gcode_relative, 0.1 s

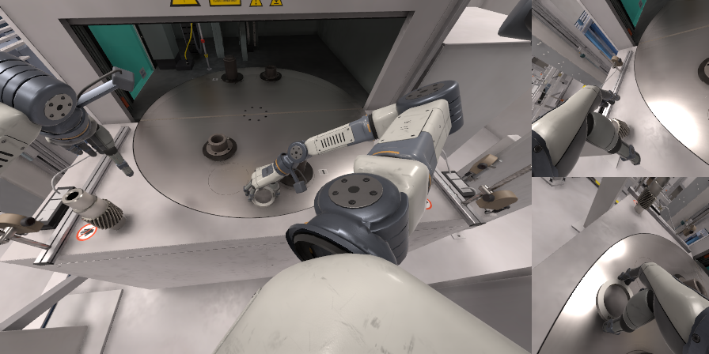R 303 -303 14, 1 0 -100, 71 71 1, 79, tips 15 0 125, 24 96 127, 6 93 125, -10 40 59, -21 40 54. L 529 -52 256, 0 0 -100, -100 0 0, 96, tips 15 12 123, 21 -106 124, 4 -106 125, -13 -107 122, -28 -104 102. Camera 87 -57 552, 39 -47 -80, -77 -64 0

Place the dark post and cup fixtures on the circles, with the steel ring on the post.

T1 G91 G1 X-0.2 Y-0.3 Z1.6 A0.0 B0.0 C0.0 S64.2
